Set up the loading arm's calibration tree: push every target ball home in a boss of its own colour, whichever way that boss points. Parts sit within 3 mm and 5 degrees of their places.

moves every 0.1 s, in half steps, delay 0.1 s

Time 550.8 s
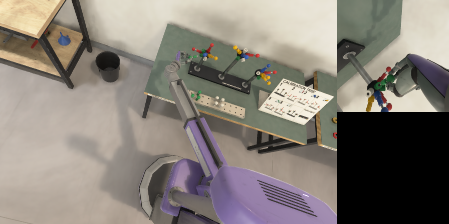C567 R588758445593503536465530589016t514532622i523564623m504561623r492529564l483531557e559739379

R517496507
R517498504
R515498503
R513498502
R512496503
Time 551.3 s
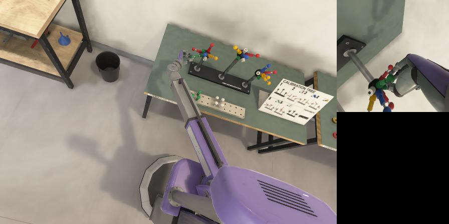C567 R592758446594502534467530589016t514532622i523564623m504561623r492529564l483531557e561740381

R512496503
hold
hold
hold
R506498499
R508498498
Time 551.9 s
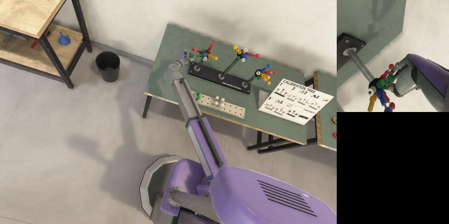C567 R594758447594502534467530589016t514532622i523564623m504561623r492529564l483531557e563740382

R510498499t502532485i498481494m501484492
R507496500
R507496500
R507496500
R507498500
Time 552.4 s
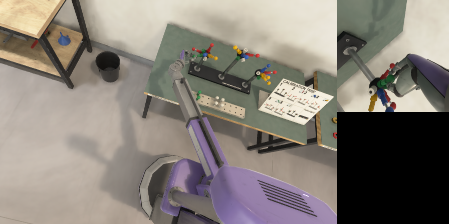C567 R595758447594502534467530589016t512532622i523563623m505561623r492529564l483531557e564740383

R509498501
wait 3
R507496500t505532485
R506496499
R501496498
R499496497
R498496496
hold
hold
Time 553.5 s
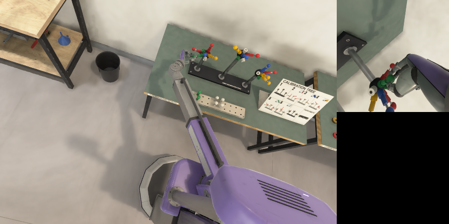C567 R595758447594502534467530589016t512532622i523563623m505561623r492529564l483531557e564740383

Rt503517494i499491497m500492496
Rt499500500i500499500m500501500r500500501l501500500
Rt500499500i500501500r500499500l499500500
R499498497r500500499l499500500
Rt500500499i499500500m500500499r500500499l500500501
Rt500499500i499501500m500501500l501500500
Rt500495500i500505500m500505500r500500501l501500501
Rt502492500i500510500m500510500r500500505l500500506
Rt502494500i501508500m501508500r499501509l500500505
Rt502498500i500503500m501504500l500501509
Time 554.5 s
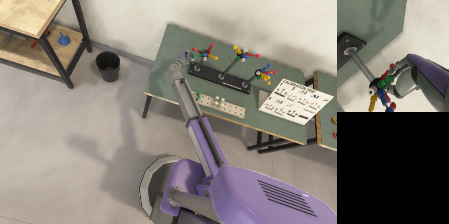C567 R595758447594502534467530589029t513525622i523570623m505568623r493529566l483531558e564740382

Ri500499500m501500500l500500504
Ri500497500r500501503l500501504
R495496497r500501503l500501502
R484496492l500501502
R474496488r499501503l500501502
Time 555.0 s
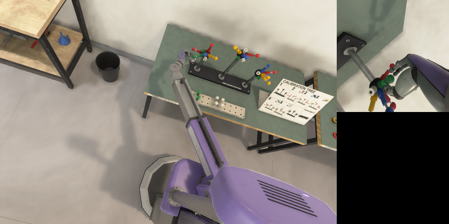C567 R594758447594502534467530589034t514523622i523572623m506572623r492530575l482532566e563740382

R467498485l500500504
R466498487l500500504
R470498487l500500502
R482496491l500500501
hold
